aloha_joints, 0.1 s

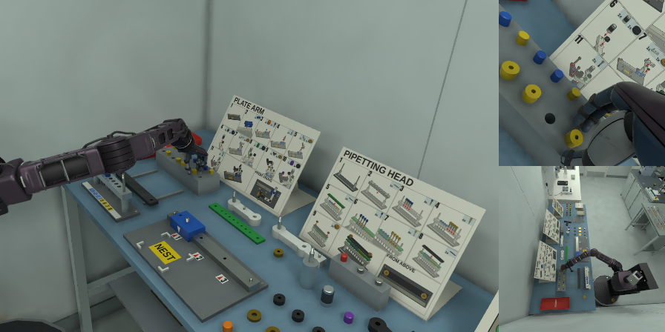R joints 111 36 -117 66 94 -50 29, 667 -221 75, -1 0 -100, 100 5 -1, 29, tips 12 18 105, 20 59 105, 5 60 105, -9 34 55, -18 32 50. Torso joints 531. Base. Camera -198 -1293 800, 65 61 -45, 71 -70 7
[1.929, 0.626, -2.047, 1.153, 1.642, -0.878, 0.504, 0.35, 0.012, 0.018, 0.105, 0.020, 0.059, 0.105, 0.005, 0.060, 0.105, -0.009, 0.034, 0.055, -0.018, 0.032, 0.050, 0.531, 0.000, 0.000, 0.000]

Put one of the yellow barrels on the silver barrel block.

[1.926, 0.628, -2.049, 1.158, 1.634, -0.869, 0.512, 0.36, 0.012, 0.019, 0.104, 0.020, 0.059, 0.105, 0.005, 0.060, 0.105, -0.009, 0.034, 0.055, -0.017, 0.032, 0.049, 0.531, 0.000, 0.000, 0.000]
